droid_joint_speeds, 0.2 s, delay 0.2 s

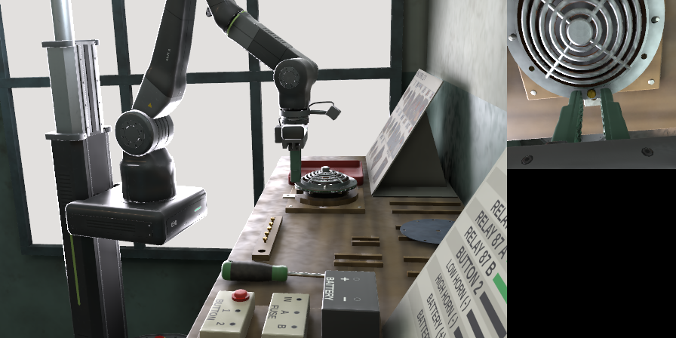R joints 0 31 95 0 54 -13, 500 -66 64, 0 0 -100, 21 -98 0, 17. Torso joints 424. Base. Camera 893 -1253 378, -38 90 -23, 93 38 -4

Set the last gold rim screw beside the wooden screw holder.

[0.01, -0.02, -0.02, 0.00, 0.03, -0.01, 1.00, 0.000, 0.000, 0.000, 0.00]
